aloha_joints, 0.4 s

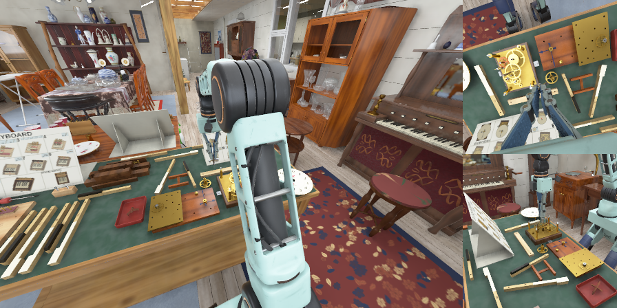R joints -1 23 -5 81 2 76 -1, 550 -27 206, 0 0 -100, 6 100 0, 6. Torso joints 230. Base. Camera 2 103 603, 76 -30 -58, -37 -93 0
[-0.010, 0.409, -0.084, 1.418, 0.031, 1.319, -0.012, 0.04, 0.230, 0.000, 0.000, 0.000]

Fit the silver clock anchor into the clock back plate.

[0.100, 0.460, -0.109, 1.366, 0.045, 1.317, -0.145, 0.00, 0.230, 0.000, 0.000, 0.000]
